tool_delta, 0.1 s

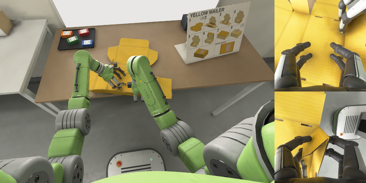R 5 664 355, 0 100 0, 11 0 -99, 23, tips 19 -28 132, 18 12 128, -18 5 126, -18 -36 146. L -92 665 458, 64 76 5, 8 0 -100, 52, tips 19 34 146, 18 -34 147, -18 -31 146, -18 38 146. Base. Camera 1434, 0 87 50, 100 0 0

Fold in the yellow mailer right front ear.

R501500499500500501536t500480514i500532519m500540522r500480504 L491503510500500500501t500500500i500500500m500493502r500492501 B500500500
